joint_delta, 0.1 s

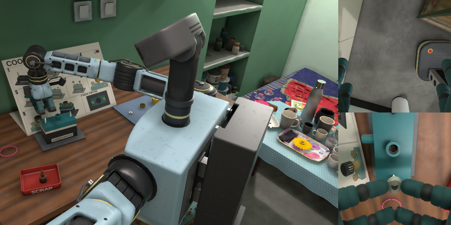R joints 86 10 -71 46 -106 100 61, 608 -110 134, -2 -1 -100, -89 45 1, 11, tips 19 -13 108, 19 14 108, -19 6 108, -19 -6 108. L joints 31 119 -27 112 -64 87 -83, 338 472 220, 0 0 -100, 0 -100 0, 112, tips 19 66 131, 19 -66 131, -19 -66 131, -19 66 131. Torso joints 637. Base. Camera -160 576 811, 32 -78 -55, -89 -44 11

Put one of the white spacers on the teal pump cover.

R494461490445489467485489t500501499i500497498m500498498r500503498 L500500501501501501501500 B500500500
